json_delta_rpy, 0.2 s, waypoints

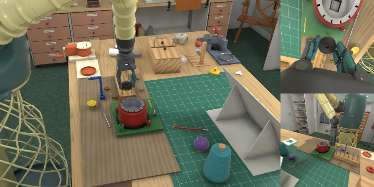R 596 -190 158, 0 0 -100, -98 18 0, 51. Base. Camera 218 -1276 919, 31 75 -58, 92 -38 0

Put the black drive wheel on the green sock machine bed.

{"arm": {"position": {"x": 3.5, "y": -9.9, "z": -8.3}, "rotation": {"roll": 0.0, "pitch": 0.0, "yaw": -1.8}, "grip": 0.34}, "base": {"forward": 0.7, "left": 0.0, "turn_left": 0.0}}
